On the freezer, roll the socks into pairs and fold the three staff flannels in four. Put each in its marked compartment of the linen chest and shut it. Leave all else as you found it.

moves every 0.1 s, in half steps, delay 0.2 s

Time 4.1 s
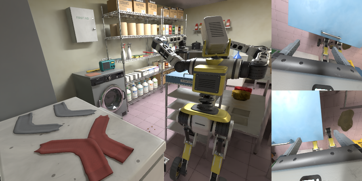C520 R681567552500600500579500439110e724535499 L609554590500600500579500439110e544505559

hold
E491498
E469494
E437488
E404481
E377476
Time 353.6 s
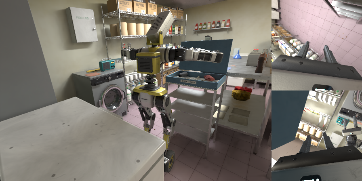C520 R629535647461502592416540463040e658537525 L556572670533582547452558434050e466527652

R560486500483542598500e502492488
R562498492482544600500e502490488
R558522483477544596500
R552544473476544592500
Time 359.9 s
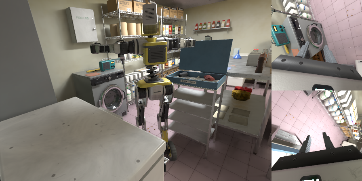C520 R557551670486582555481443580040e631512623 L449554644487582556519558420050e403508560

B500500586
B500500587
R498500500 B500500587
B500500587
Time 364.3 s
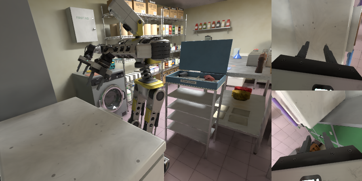C520 R381552521450582472428443460040e408512609 L435554425450582472572557540050e525508403

hold
hold
hold
hold
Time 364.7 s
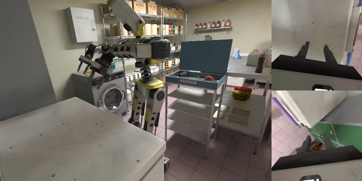C520 R382551523450582472428443460040e409512610 L435554426450582472572557539050e524508403

E501501
E505513
E513534
E520551
E520551
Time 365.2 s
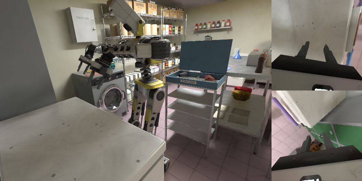C520 R382551523450582472428443460040e409512610 L435554426450582472572558539050e524508403

hold
hold
hold
hold
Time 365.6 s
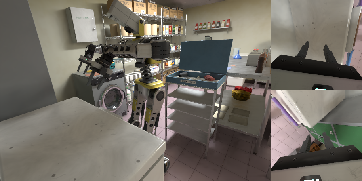C520 R382551522450582472428443460040e409512610 L435554426450582472572558539050e524508403

hold
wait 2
R500506500 L499504510
R503512499499496502504 L498508525500498500503
R506526496499494504500 L497516545497494501500
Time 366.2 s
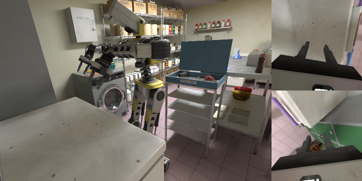C520 R382552522450582472428443460040e409512610 L435554427450582472572558539050e524508403

R506536494497492503500 L496524564497492501495
R506542494497490503500 L494530572497492501500
R506542496497490503500 L492530571497492501500
R506542496497490503500 L492532571497492501500
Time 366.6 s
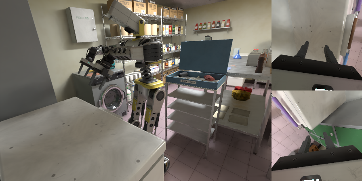C520 R383557521450580468432441458044e410514611 L435558437450581469569559542053e516510404

R506544496497490503500 L490534569497492501500
R506546496498490506500 L491538567497492501500e421524538
R506546496498492506500 L490540564499492502500e425524543
R508546496497492503500 L491542562499492504500
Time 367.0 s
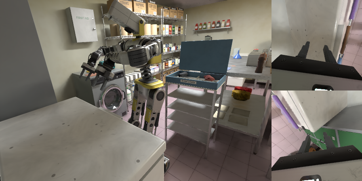C520 R384567520450578463437438454044e411518613 L433565452452580464566560545048e499515410

R509548499497490503500 L493544561497492503500
R511546504497492503500 L492546563496492505503
R514546507497492503500 L492550565496492505500
R516546510497492503500 L492552565496492505497
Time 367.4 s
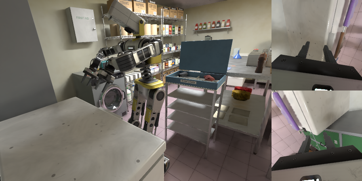C520 R386577520450576458442435451044e413522614 L431574466452578460562563548048e484522420

R515548512497494503500 L492554565496490505500
R517550512497494503500 L491556561498490506500
R518552510497492503500 L492560552498492506500
R514552507497492503500 L491562543495492507500
